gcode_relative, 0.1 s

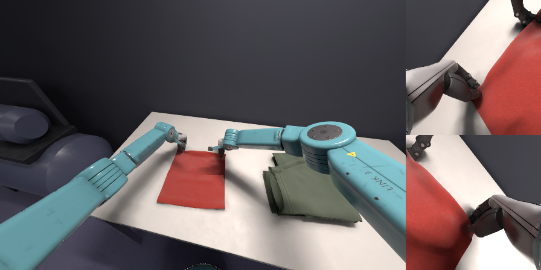R 617 -99 815, -8 0 -100, 100 1 -8, 2, tips 17 41 122, 20 58 125, 5 58 125. L 655 116 816, -8 3 -100, -93 35 8, 1, tips 15 -35 125, 21 -51 126, 4 -52 126. Base. Head 0 42. Camera 145 0 1387, 74 0 -67, 0 -100 0

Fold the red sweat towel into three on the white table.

T1 G91 G1 X-0.4 Y0.1 Z0.1 A0.0 B0.0 C0.0 S0.0
T1 M100 (thumb) -0.9 0.3 -0.7
T2 G91 G1 X-0.1 Y0.1 Z0.5 A0.0 B0.0 C0.0 S0.0
